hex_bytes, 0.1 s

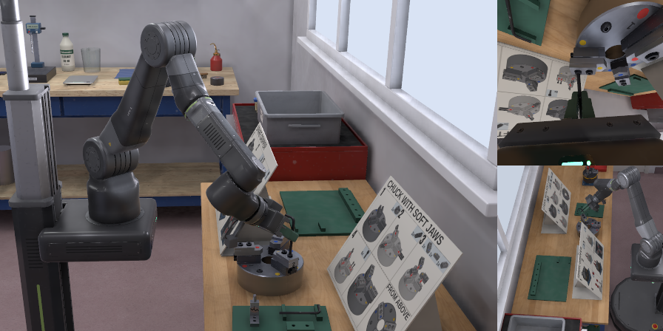R 110 652 1339, 67 63 38, -57 10 82, 6. Base. Camera 805, 0 33 94, 100 -1 0

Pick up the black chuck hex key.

8087ED7F97EC79C83BFFF800800800
